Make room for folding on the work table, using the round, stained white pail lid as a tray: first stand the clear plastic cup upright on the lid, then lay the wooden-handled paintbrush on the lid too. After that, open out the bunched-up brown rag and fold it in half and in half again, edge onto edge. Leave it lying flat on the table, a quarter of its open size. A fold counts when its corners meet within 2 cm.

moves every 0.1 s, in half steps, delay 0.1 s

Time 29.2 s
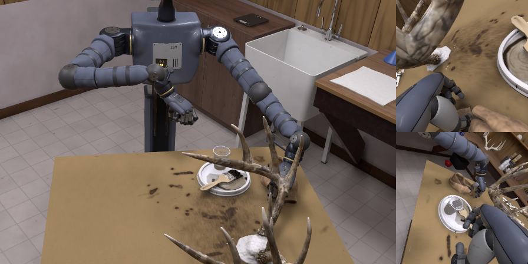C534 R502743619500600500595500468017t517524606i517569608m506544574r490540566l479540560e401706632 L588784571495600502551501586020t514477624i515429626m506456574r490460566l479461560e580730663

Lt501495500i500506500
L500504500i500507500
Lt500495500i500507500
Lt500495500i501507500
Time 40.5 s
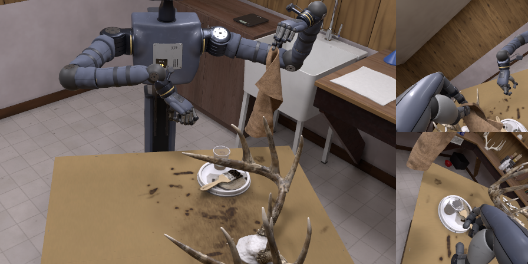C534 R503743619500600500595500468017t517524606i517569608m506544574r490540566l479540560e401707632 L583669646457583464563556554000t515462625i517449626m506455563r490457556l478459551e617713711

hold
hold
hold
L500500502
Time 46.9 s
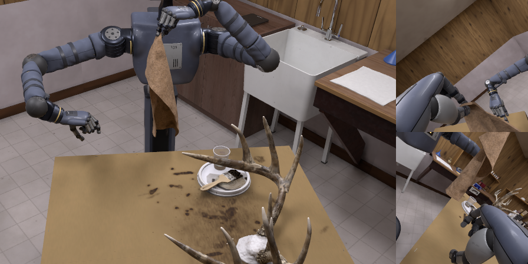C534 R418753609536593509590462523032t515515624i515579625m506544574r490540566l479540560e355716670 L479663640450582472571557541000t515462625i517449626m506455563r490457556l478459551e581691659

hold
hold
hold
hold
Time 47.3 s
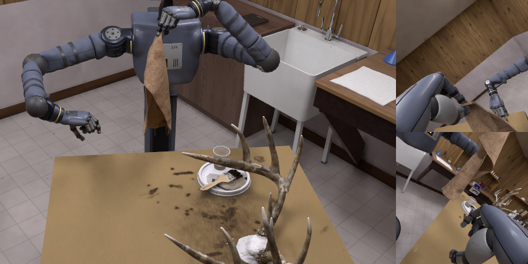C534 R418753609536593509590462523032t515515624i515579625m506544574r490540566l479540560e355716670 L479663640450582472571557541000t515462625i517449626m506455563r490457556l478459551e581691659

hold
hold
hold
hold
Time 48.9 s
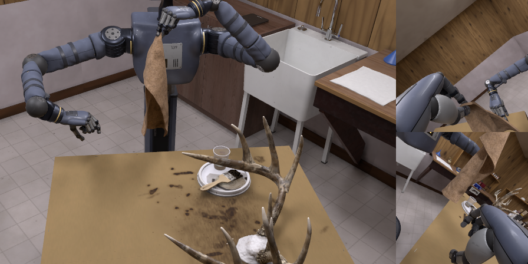C534 R418753609536593509590462523032t515515624i515579625m506544574r490540566l479540560e355716670 L479663640450582472571557541000t515462625i517449626m506455563r490457556l478459551e581691659

hold
hold
hold
hold
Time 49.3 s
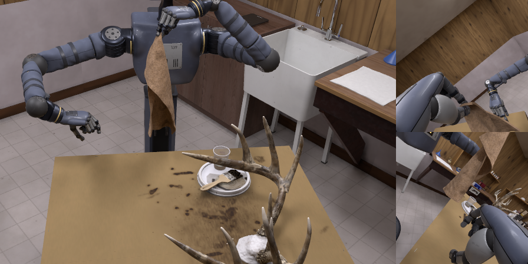C534 R418753609536593509590462523032t515515624i515579625m506544574r490540566l479540560e355716670 L479663640450582472571557541000t515462625i517449626m506455563r490457556l478459551e581691659

hold
hold
hold
hold
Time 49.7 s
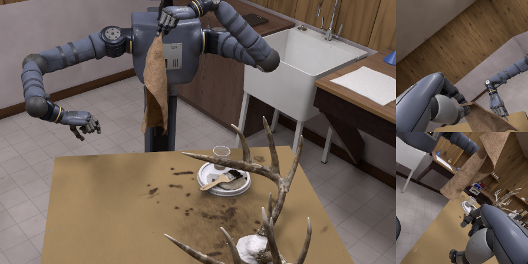C534 R418753609536593509590462523032t515515624i515579625m506544574r490540566l479540560e355716670 L479663640450582472571557541000t515462625i517449626m506455563r490457556l478459551e581691659

hold
hold
hold
hold
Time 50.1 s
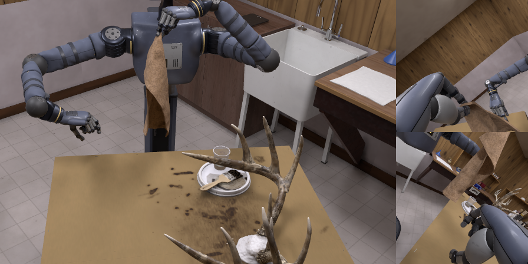C534 R418753609536593509590462523032t515515624i515579625m506544574r490540566l479540560e355716670 L479663640450582472571557541000t515462625i517449626m506455563r490457556l478459551e581691659

hold
hold
hold
hold
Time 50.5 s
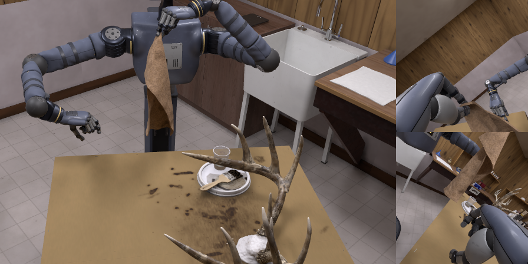C534 R418753609536593509590462523032t515515624i515579625m506544574r490540566l479540560e355716670 L479663640450582472571557541000t515462625i517449626m506455563r490457556l478459551e581691659

hold
hold
hold
hold
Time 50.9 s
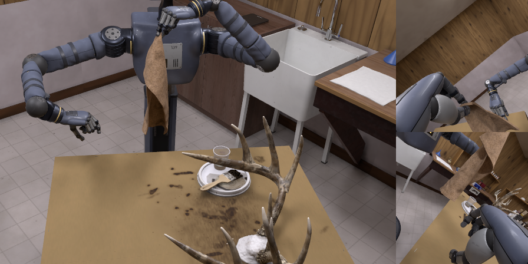C534 R418753609536593509590462523032t515515624i515579625m506544574r490540566l479540560e355716670 L479663640450582472571557541000t515462625i517449626m506455563r490457556l478459551e581691659

hold
hold
hold
hold
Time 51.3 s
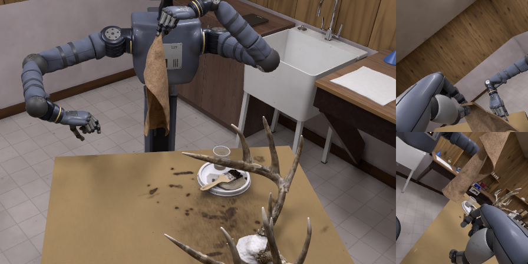C534 R418753609536593509590462523032t515515624i515579625m506544574r490540566l479540560e355716670 L479663640450582472571557541000t515462625i517449626m506455563r490457556l478459551e581691659

hold
hold
hold
hold
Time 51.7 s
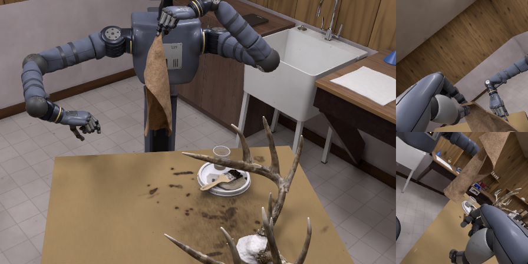C534 R418753609536593509590462523032t515515624i515579625m506544574r490540566l479540560e355716670 L479663640450582472571557541000t515462625i517449626m506455563r490457556l478459551e581691659

hold
hold
hold
hold
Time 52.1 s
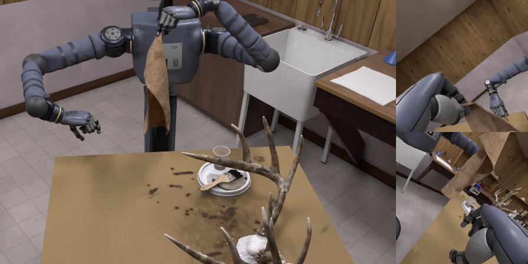C534 R418753609536593509590462523032t515515624i515579625m506544574r490540566l479540560e355716670 L479663640450582472571557541000t515462625i517449626m506455563r490457556l478459551e581691659

hold
hold
hold
hold
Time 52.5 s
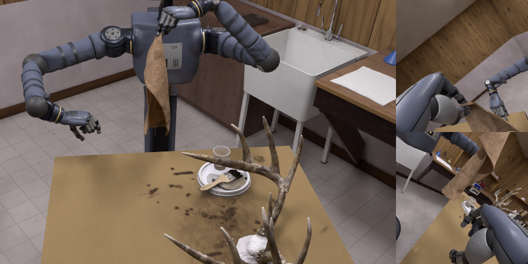C534 R418753609536593509590462523032t515515624i515579625m506544574r490540566l479540560e355716670 L479663640450582472571557541000t515462625i517449626m506455563r490457556l478459551e581691659

hold
hold
hold
hold
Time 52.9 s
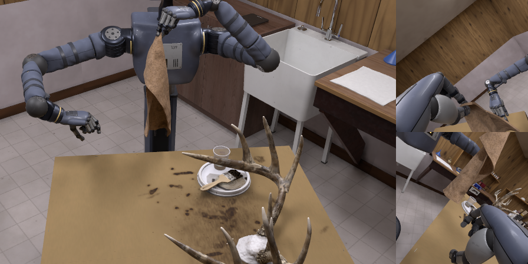C534 R418753609536593509590462523032t515515624i515579625m506544574r490540566l479540560e355716670 L479663640450582472571557541000t515462625i517449626m506455563r490457556l478459551e581691659

hold
hold
hold
hold
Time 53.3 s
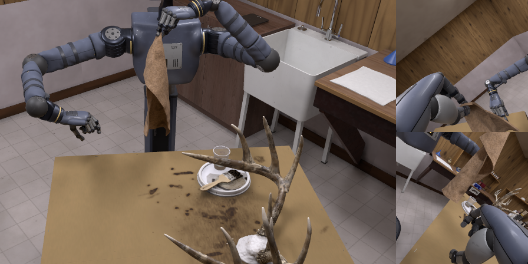C534 R418753609536593509590462523032t515515624i515579625m506544574r490540566l479540560e355716670 L479663640450582472571557541000t515462625i517449626m506455563r490457556l478459551e581691659

hold
hold
hold
hold
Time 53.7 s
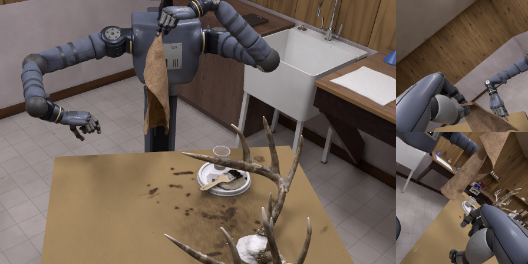C534 R418753609536593509590462523032t515515624i515579625m506544574r490540566l479540560e355716670 L479663640450582472571557541000t515462625i517449626m506455563r490457556l478459551e581691659

hold
hold
hold
hold
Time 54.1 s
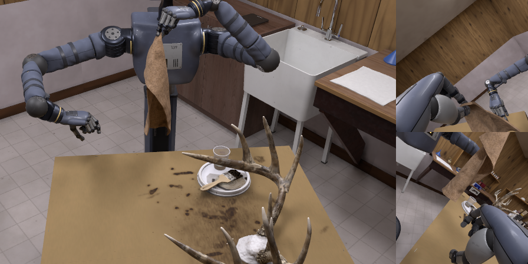C534 R418753609536593509590462523032t515515624i515579625m506544574r490540566l479540560e355716670 L479663640450582472571557541000t515462625i517449626m506455563r490457556l478459551e581691659

hold
hold
hold
hold
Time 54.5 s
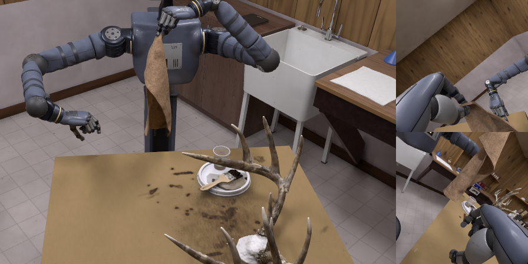C534 R418753609536593509590462523032t515515624i515579625m506544574r490540566l479540560e355716670 L479663640450582472571557541000t515462625i517449626m506455563r490457556l478459551e581691659

hold
hold
hold
hold
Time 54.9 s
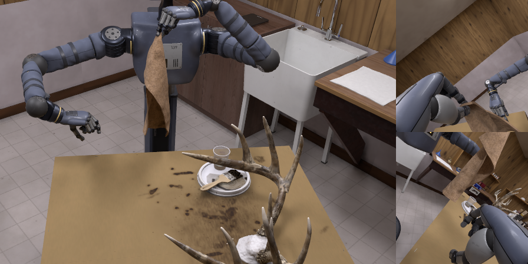C534 R418753609536593509590462523032t515515624i515579625m506544574r490540566l479540560e355716670 L479663640450582472571557541000t515462625i517449626m506455563r490457556l478459551e581691659

hold
hold
hold
hold
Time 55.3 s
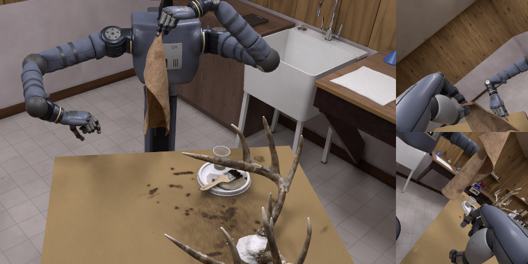C534 R418753609536593509590462523032t515515624i515579625m506544574r490540566l479540560e355716670 L479663640450582472571557541000t515462625i517449626m506455563r490457556l478459551e581691659

hold
hold
hold
hold
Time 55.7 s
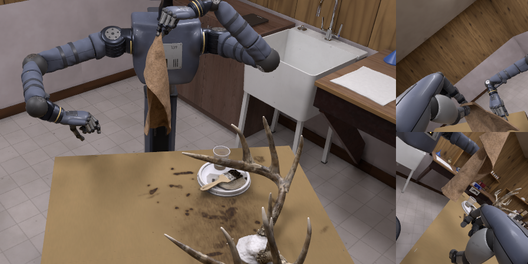C534 R418753609536593509590462523032t515515624i515579625m506544574r490540566l479540560e355716670 L479663640450582472571557541000t515462625i517449626m506455563r490457556l478459551e581691659

hold
hold
hold
hold
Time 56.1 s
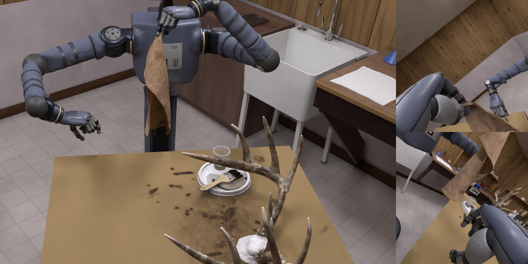C534 R418753609536593509590462523032t515515624i515579625m506544574r490540566l479540560e355716670 L479663640450582472571557541000t515462625i517449626m506455563r490457556l478459551e581691659

hold
hold
hold
hold
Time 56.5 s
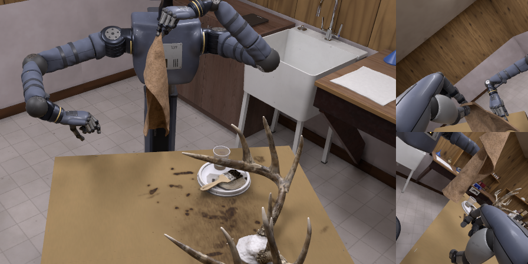C534 R418753609536593509590462523032t515515624i515579625m506544574r490540566l479540560e355716670 L479663640450582472571557541000t515462625i517449626m506455563r490457556l478459551e581691659

hold
hold
hold
hold
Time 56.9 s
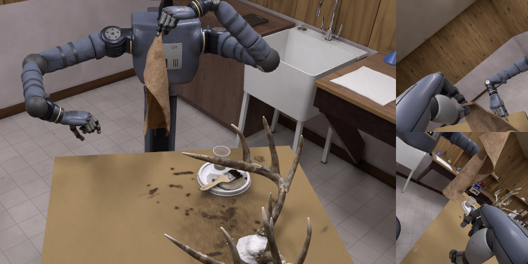C534 R418753609536593509590462523032t515515624i515579625m506544574r490540566l479540560e355716670 L479663640450582472571557541000t515462625i517449626m506455563r490457556l478459551e581691659

hold
hold
hold
hold
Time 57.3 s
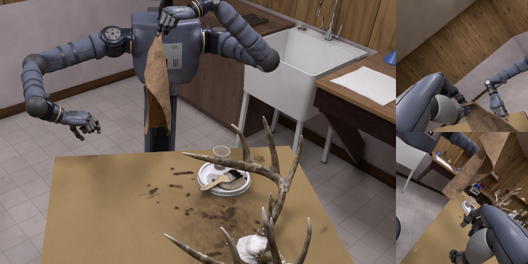C534 R418753609536593509590462523032t515515624i515579625m506544574r490540566l479540560e355716670 L479663640450582472571557541000t515462625i517449626m506455563r490457556l478459551e581691659

hold
R538504488508498508500
R577510476515498516500
R595512470518498518500
R592512471518498518500
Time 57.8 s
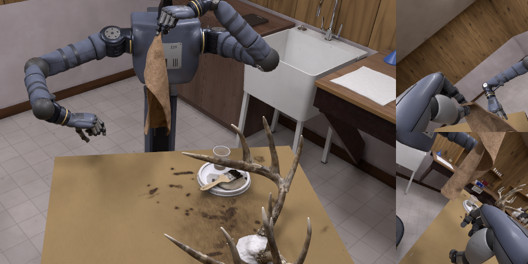C534 R425754607531594515591466522032t515515624i515579625m506544574r490540566l479540560e360718663 L479663641450582472571557541000t515462625i517449626m506455563r490457556l478459551e581691659

R587510478517498518500 L502500500
R581510487517498516500e562500444
R579508497515500514500
R581508504512500511500
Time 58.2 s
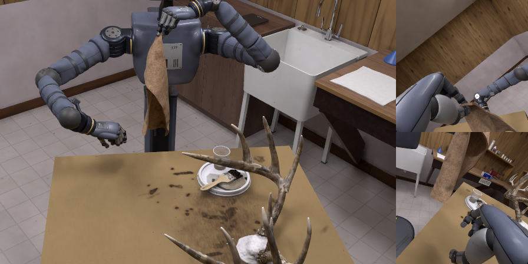C534 R444756603518594529595476519032t515515624i515579625m506544574r490540566l479540560e374721648 L479663640450582472571557541000t515462625i517449626m506455563r490457556l478459551e581691659

R580508509512500511500
R577506513512500511500
R575508514512500511500
R568508515512500511500e549498474
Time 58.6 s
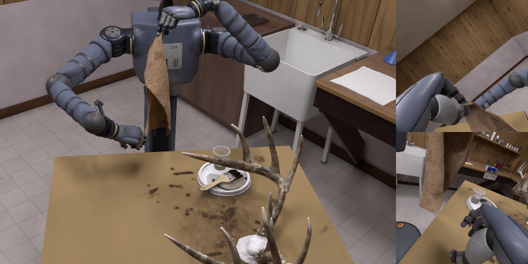C534 R461758604510592538597482517032t515515624i515579625m506544574r490540566l479540560e386722641 L479663640450582472571557541000t515462625i517449626m506455563r490457556l478459551e581691659

R541504509507500506500
R514500503
hold
R498500502500500500500
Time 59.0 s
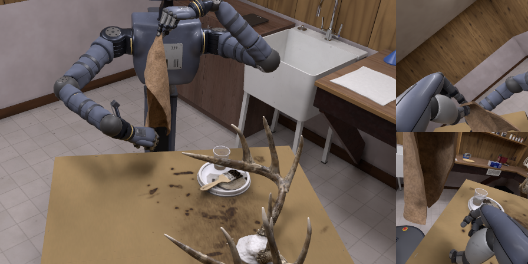C534 R471759607505590544598486517032t515515624i515580625m506544574r490540566l479540560e393722637 L479663640450582472571557541000t515462625i517449626m506455563r490457556l478459551e581691659

hold
hold
hold
hold
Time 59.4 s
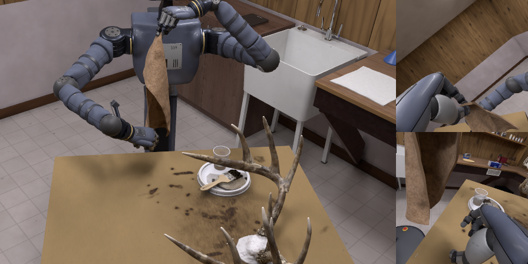C534 R470759607505590544598486517032t515515624i515580625m506544574r490540566l479540560e393722637 L479663640450582472571557541000t515462625i517449626m506455563r490457556l478459551e581691659

hold
hold
hold
hold
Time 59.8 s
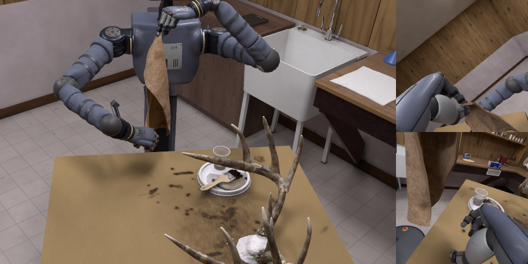C534 R470759607505590544598486517032t515515624i515580625m506544574r490540566l479540560e393722637 L479663640450582472571557541000t515462625i517449626m506455563r490457556l478459551e581691659

hold
hold
hold
hold
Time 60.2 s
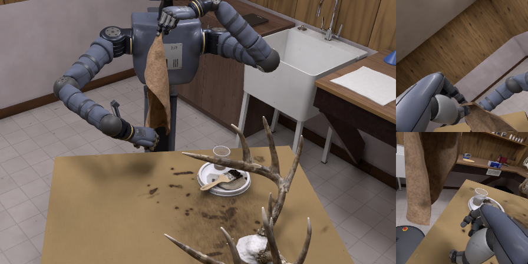C534 R470759607505590544598486517032t515515624i515580625m506544574r490540566l479540560e393722637 L479663640450582472571557541000t515462625i517449626m506455563r490457556l478459551e581691659

hold
hold
hold
hold
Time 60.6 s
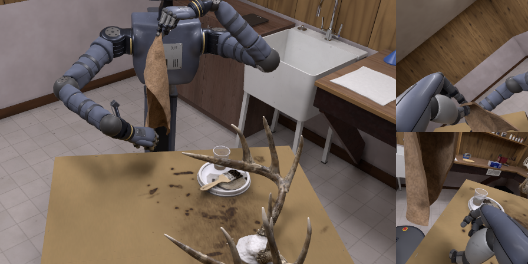C534 R470759607505590544598486517032t515515624i515580625m506544574r490540566l479540560e393722637 L479663640450582472571557541000t515462625i517449626m506455563r490457556l478459551e581691659

hold
hold
hold
hold
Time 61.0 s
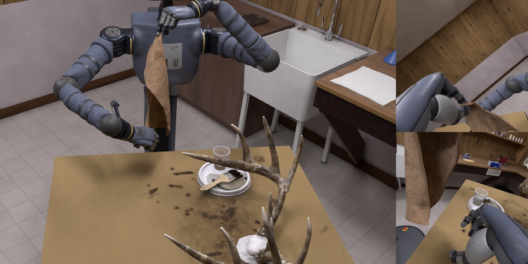C534 R470759607505590544598486517032t515515624i515580625m506544574r490540566l479540560e393722637 L479663640450582472571557541000t515462625i517449626m506455563r490457556l478459551e581691659

hold
hold
hold
hold
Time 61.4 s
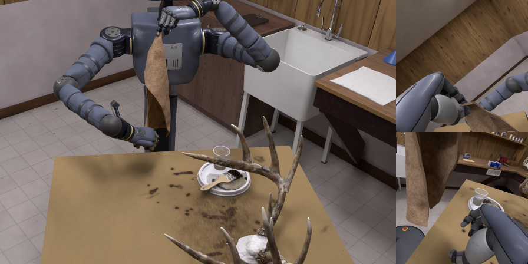C534 R470759607505590544598486517032t515515624i515580625m506544574r490540566l479540560e393722637 L479663640450582472571557541000t515462625i517449626m506455563r490457556l478459551e581691659

hold
hold
hold
hold
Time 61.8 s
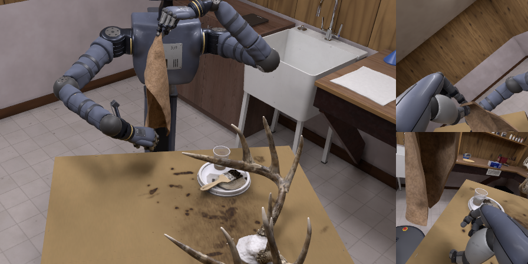C534 R470759607505590544598486517032t515515624i515580625m506544574r490540566l479540560e393722637 L479663640450582472571557541000t515462625i517449626m506455563r490457556l478459551e581691659

hold
hold
hold
hold
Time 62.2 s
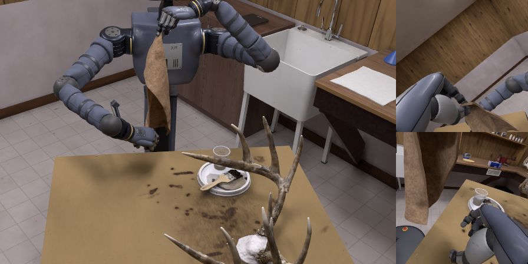C534 R470759607505590544598486517032t515515624i515580625m506544574r490540566l479540560e393722637 L479663640450582472571557541000t515462625i517449626m506455563r490457556l478459551e581691659

hold
hold
hold
hold
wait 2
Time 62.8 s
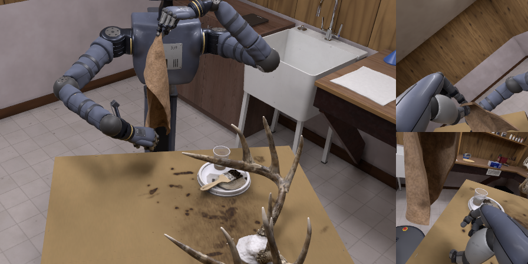C534 R470759607505590544598486517032t515515624i515580625m506544574r490540566l479540560e393722637 L479663640450582472571557541000t515462625i517449626m506455563r490457556l478459551e581691659

hold
hold
hold
hold
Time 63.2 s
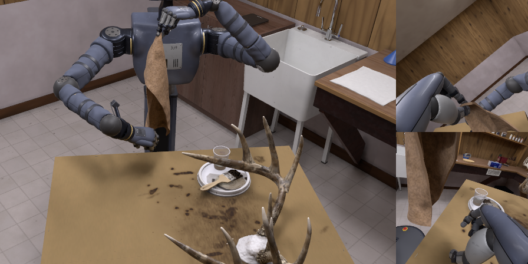C534 R470759607505590544598486517032t515515624i515580625m506544574r490540566l479540560e393722637 L479663640450582472571557541000t515462625i517449626m506455563r490457556l478459551e581691659

hold
hold
hold
hold
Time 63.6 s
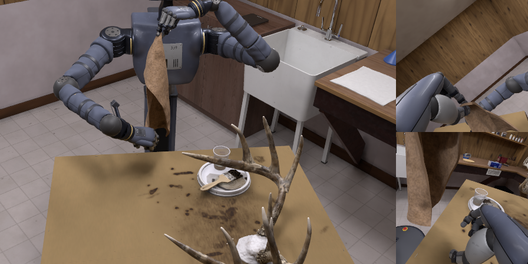C534 R470759607505590544598486517032t515515624i515580625m506544574r490540566l479540560e393722637 L479663640450582472571557541000t515462625i517449626m506455563r490457556l478459551e581691659

hold
hold
hold
hold
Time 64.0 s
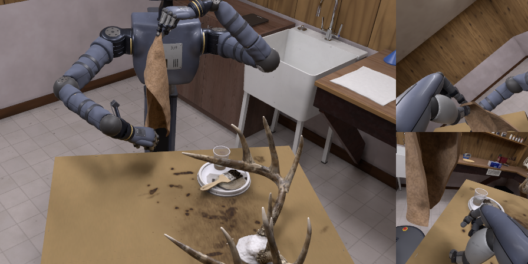C534 R470759607505590544598486517032t515515624i515580625m506544574r490540566l479540560e393722637 L479663640450582472571557541000t515462625i517449626m506455563r490457556l478459551e581691659

hold
hold
hold
hold
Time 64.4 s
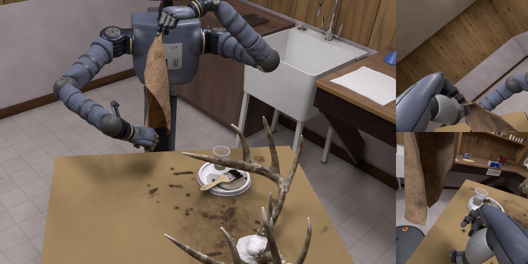C534 R470759607505590544598486517032t515515624i515580625m506544574r490540566l479540560e393722637 L479663640450582472571557541000t515462625i517449626m506455563r490457556l478459551e581691659

hold
R500500529
R500500557
R499502569
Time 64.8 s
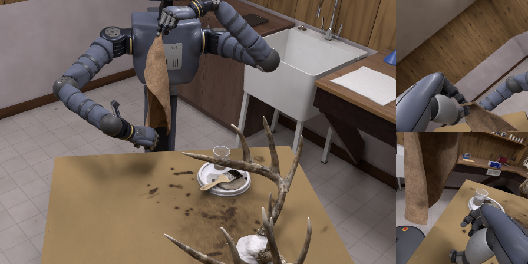C534 R471759609505590544598486517032t515515624i515580625m506544574r490540566l479540560e391722638 L479663640450582472571557541000t515462625i517449626m506455563r490457556l478459551e581691659

R498500565
R496500554e467498519
R496500546e472492516
R494500544e474496517
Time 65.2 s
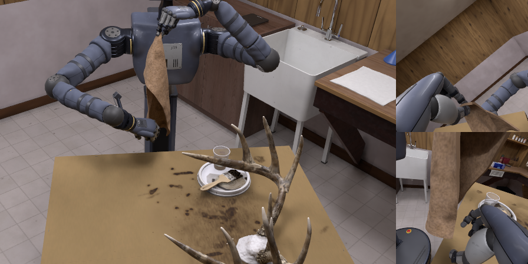C534 R470759623505590543598486517032t515515624i515580625m506544574r490540566l479540560e383723643 L479663641450582472571557541000t515462625i517449626m506455563r490457556l478459551e581691659

R495500540
R497500524
R498500508
hold
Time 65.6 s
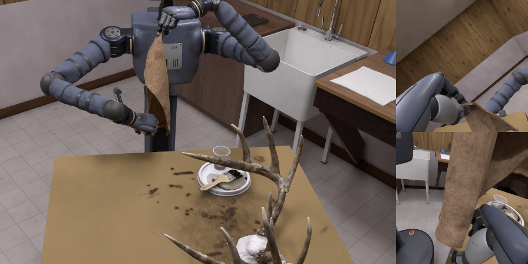C534 R469759631505590543598486517032t515515624i515580625m506544574r490540566l479540560e378723646 L479663640450582472571557541000t515462625i517449626m506455563r490457556l478459551e581691659

hold
hold
hold
hold
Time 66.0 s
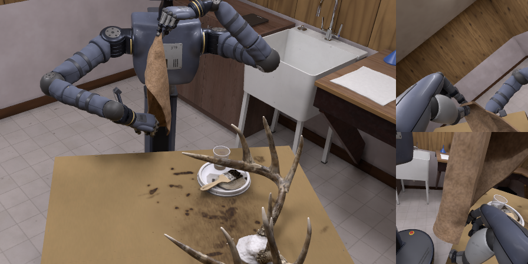C534 R469760630505590544598486517032t515515624i515580625m506544574r490540566l479540560e378723646 L479663640450582472571557541000t515462625i517449626m506455563r490457556l478459551e581691659

hold
hold
hold
hold
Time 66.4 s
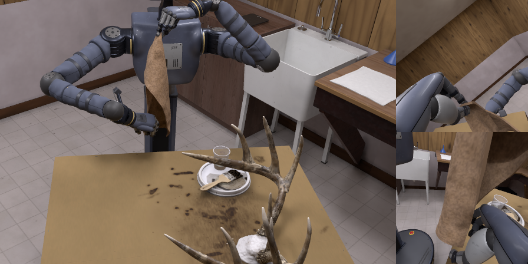C534 R469759631505590544598486517032t515515624i515580625m506544574r490540566l479540560e378723646 L479663640450582472571557541000t515462625i517449626m506455563r490457556l478459551e581691659

hold
hold
hold
hold
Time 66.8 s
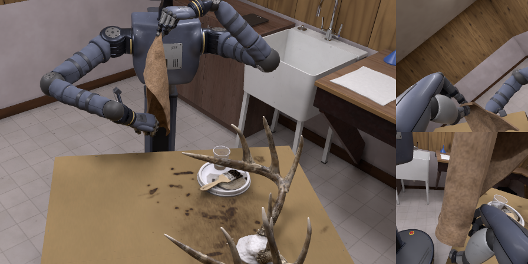C534 R469759631505590544598486517032t515515624i515580625m506544574r490540566l479540560e378723646 L479663640450582472571557541000t515462625i517449626m506455563r490457556l478459551e581691659

hold
hold
hold
hold
